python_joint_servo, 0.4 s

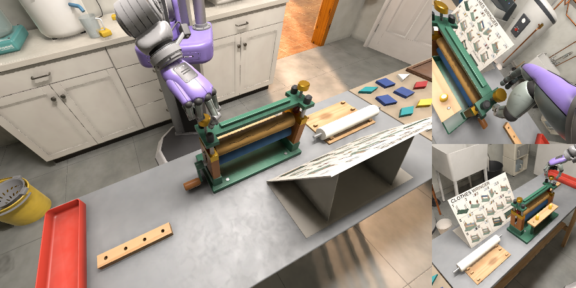R joints -11 101 68 23 -72 -39, 641 197 279, 0 0 -100, 67 74 0, 46, tips 15 16 122, 23 78 123, 7 78 122, -9 32 78, -18 32 70. Torso joints 654. Base. Camera 991 240 586, -65 -4 -76, 2 100 -7
arm.servo_j([-0.191, 1.766, 0.068, 0.398, -1.250, -0.674])
arm.gripper.move(0.046)
arm.move_thumb(0.015, 0.016, 0.122)
arm.move_index(0.023, 0.078, 0.123)
arm.move_middle(0.007, 0.078, 0.122)
arm.move_ring(-0.009, 0.032, 0.078)
arm.move_little(-0.018, 0.032, 0.070)
torso.move(0.654)
base.move(0.000, 0.000, 0.000)

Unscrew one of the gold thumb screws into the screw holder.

arm.servo_j([-0.251, 1.773, 0.046, 0.174, -1.145, -0.285])
arm.gripper.move(0.047)
arm.move_thumb(0.015, 0.017, 0.122)
arm.move_middle(0.007, 0.078, 0.123)
arm.move_little(-0.018, 0.032, 0.071)
